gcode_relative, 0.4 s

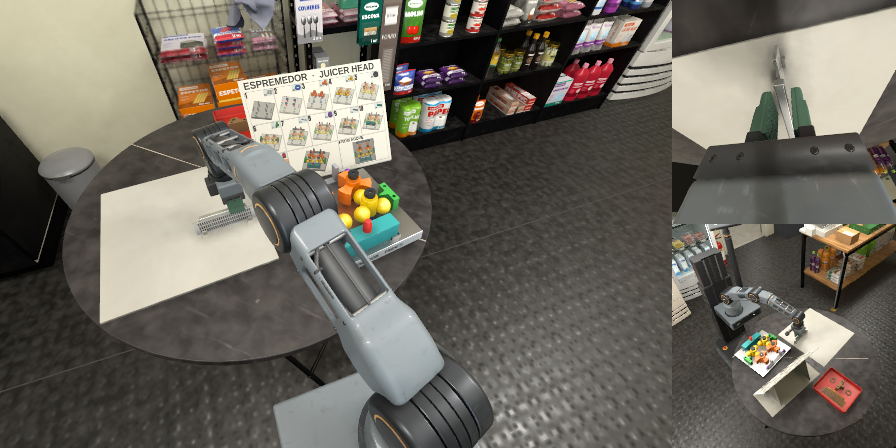R 654 180 74, 0 0 -100, -100 -9 0, 20. Base. Head -20 49. Camera 14 140 665, 62 -23 -75, -34 -94 0

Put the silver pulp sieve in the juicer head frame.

G91 G1 X0.8 Y0.4 Z-1.8
